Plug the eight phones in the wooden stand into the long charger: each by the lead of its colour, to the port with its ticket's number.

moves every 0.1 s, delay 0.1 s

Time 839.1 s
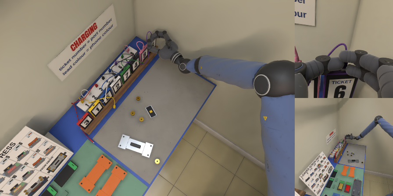C569 R508720425435509575575490566000t500489659i515501658m485515663e588616304

Rt500508495i500496498m500487493
R501499499
hold
hold
hold
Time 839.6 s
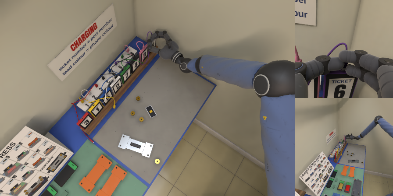C569 R508720425435509575574490566000t500489658i515500658m485514663e588616304

hold
Rt500512493i500493496m500485491
Rt500513491i500492495m500483490
Rt500514491
hold
hold
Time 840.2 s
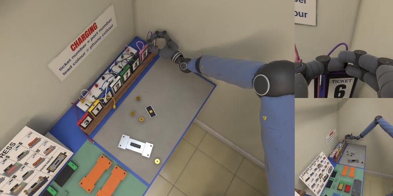C569 R508720425435509575574490566000t500489658i515499658m485515663e588616304

R501499499
R501500499
R501501499
hold
hold
hold
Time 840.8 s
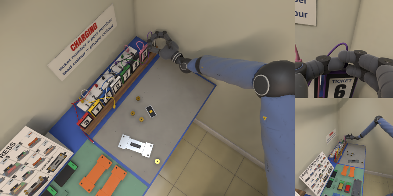C569 R508720425435509575574490566000t500489658i515499658m485515664e588616304

R500501499500499500500
R500501498500497500500
R501502498500497500500
R501502499500502500500
R500503499500506500500
R500503498
